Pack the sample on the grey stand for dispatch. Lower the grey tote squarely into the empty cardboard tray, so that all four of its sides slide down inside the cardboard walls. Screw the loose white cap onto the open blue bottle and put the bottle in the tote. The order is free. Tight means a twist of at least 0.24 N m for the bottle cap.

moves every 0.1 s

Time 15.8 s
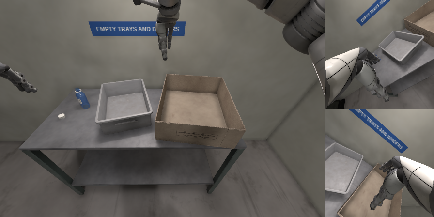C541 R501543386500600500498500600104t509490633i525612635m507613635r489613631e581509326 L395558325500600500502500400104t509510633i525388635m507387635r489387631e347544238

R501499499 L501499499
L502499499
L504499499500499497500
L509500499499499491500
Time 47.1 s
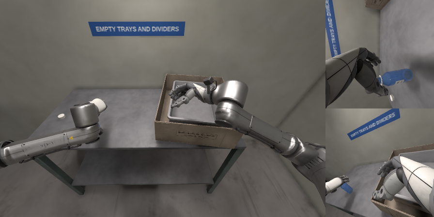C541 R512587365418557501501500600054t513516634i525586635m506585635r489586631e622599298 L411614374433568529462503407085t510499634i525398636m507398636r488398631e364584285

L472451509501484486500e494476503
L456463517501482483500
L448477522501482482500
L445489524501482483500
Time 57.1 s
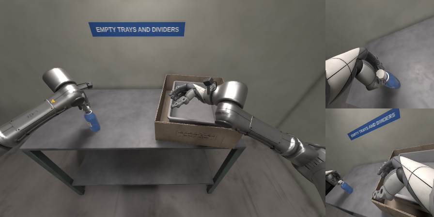C541 R512587365418557501501500600054t513516634i525586635m506585635r489586631e622600298 L401612381503600499547497412026t515474634i526434635m506429635r489437631e367588287

L499505501t502463486m500516493
L498506501501500501500t502463486
Lt502463486
Lt502464487i496522491
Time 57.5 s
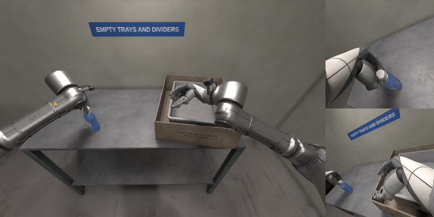C541 R512587365418557501501500600054t513516634i525586635m506585635r489586631e623600298 L401614381501600500547500412026t515474634i526434635m507429635r489437631e367588286

Lt502463487
Lt502463486m500515494
L500499498500501500500t502463486
L500502499500506500500t502463486
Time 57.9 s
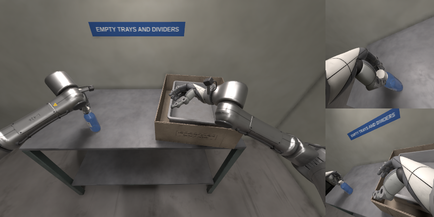C541 R512587365418557501501500600054t513516634i525586635m506585635r489586631e623600298 L401614381500600500546500411026t515474634i526434635m507429635r489437631e366589285

L500504499500512500500t502463486
L500506499499521500500t502463486
L500507499499531500500t502463486
L499508499499541499500t502463486
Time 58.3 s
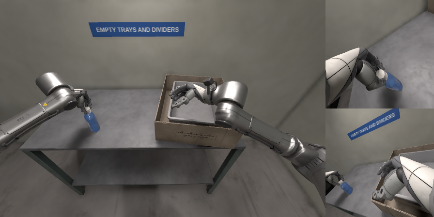C541 R512587365418557501501500600054t513516634i525586635m506585635r489586631e622600298 L401614382499600500510500401026t514475634i526435635m507430635r489437631e362586281

L499508499499548499500t502462486m499514495
L499508499500552499500t502462486
L499508499500553499500t502462485
L498508499499553499500t502462486
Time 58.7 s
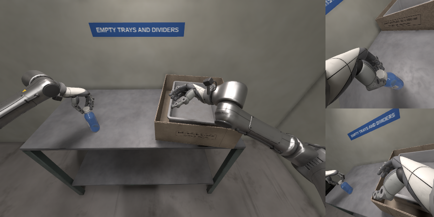C541 R512587365418557501501500600054t513516634i525586635m506585635r489586631e622600299 L400614382498600500438499421026t514475634i526435635m507430635r489437631e359577280

L499509500499553498500t502462486
L500508500499553498500t504461486i496519492m499512496
L500508499499553499500t504461486
L500508499499553500500t504461486
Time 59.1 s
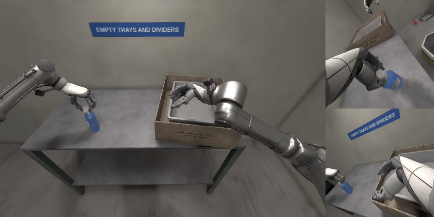C541 R512587365418557501501500600054t513516634i525586635m506585635r489586631e622600299 L400614382500600501401500488026t515474634i526435635m507429635r489437631e367575294

L500508499499553500500t504462486
L500508500498553500500t504462486
L501508500498554501500t504462486
L503508499499554501500t504462486
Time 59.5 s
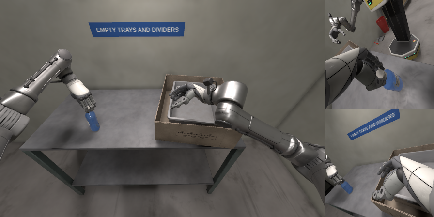C541 R512587365418557501501500600054t513516634i525586635m506585635r489586631e622600298 L401615382501600501422500562026t515474634i526435635m506429635r489437631e384570313

L502507499499553501500t504462486
L498506499499552502500t504462486
L497505499499549501500t504462486
L498505499499531501500t504462486
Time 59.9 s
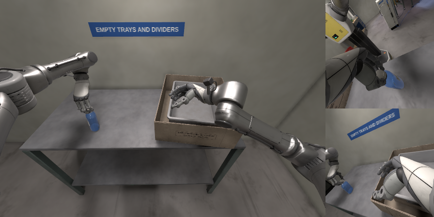C541 R512587365417556501501500600054t513516634i525586635m506585635r489586631e622600298 L400614382501600500482500598026t515474634i526436635m506429635r489437631e395551323

L499505499500512501500t504462486
Lt504462485
L500505498t504462485
Rt500498500i500502500m500502500r500502500 L501505498500499500500t504462486m500513496e505501503
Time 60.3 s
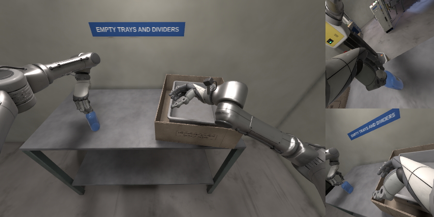C541 R512587365418557501501500600054t513516634i525586635m506585635r489586631e622600298 L400615382500600500487500599025t515474633i526435635m506429635r489437631e396549323

R499500500t499495500i500505500m500506500r500505500 L503501498500496500500t504463486
R498500500t499492500i500509500m500509500r500509500 L504495498500491500500t504463486
R496500500t498490500i500510500m500511500r500510500 L505488498500485500500t504463486m499514495
R496500498t499491500i500509500m500509500r500509500 L507480497500481500500t504463486
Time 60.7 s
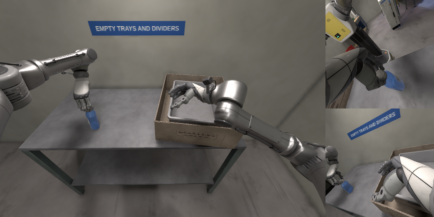C542 R511586364418557501501500600073t511507634i525596635m506596635r489596631e622599298 L402611381500600500470500596026t515473633i526435635m506428636r489437632e396547322

R496499497 L510474495500476500500t504463486i496520492
R496500498 L512471494500471500500t504463486m500515494r500505498e488483491
R495500499 L514471494500468499500t504464486e483481487
R494501500 L516473495500466499500t504464486e480483484
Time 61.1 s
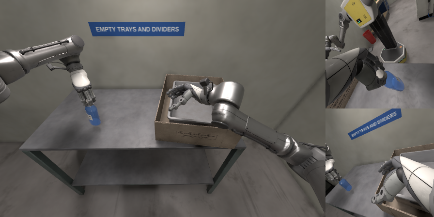C541 R509588364418557501501500600081t511503634i525599635m506599635r489600631e620601299 L408600379499600499433500574025t515473633i527435635m506428636r488439631e389540317

R494501500 L518476495500465499500t504463486r500501500e479485481
R494501499 L521479495500466499500t504463486i495520491e479485479
R494500499 L522483494500466499500t504463486e477486477
R494499499 L522485494501465499500t504463486r501500500e477485475
